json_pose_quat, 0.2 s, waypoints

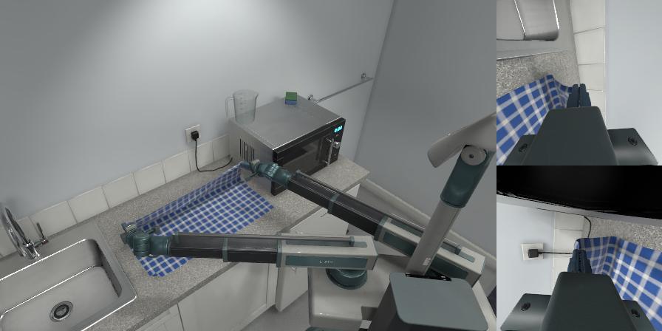R 606 625 1058, 65 63 -41, -26 -33 -91, 2. L 150 1051 1057, 65 64 -41, 32 27 91, 2. Camera -704 448 2107, 78 9 -62, 12 -99 0
{"right": {"position": [0.606, 0.625, 1.058], "rotation": [0.493, -0.783, 0.307, -0.224], "gripper": 0.002}, "left": {"position": [0.150, 1.051, 1.057], "rotation": [0.199, 0.337, 0.771, 0.503], "gripper": 0.002}}

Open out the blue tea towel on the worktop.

{"right": {"position": [0.558, 0.576, 1.003], "rotation": [0.386, -0.839, 0.346, -0.165], "gripper": 0.001}, "left": {"position": [0.101, 1.003, 1.002], "rotation": [0.160, 0.351, 0.837, 0.388], "gripper": 0.005}}
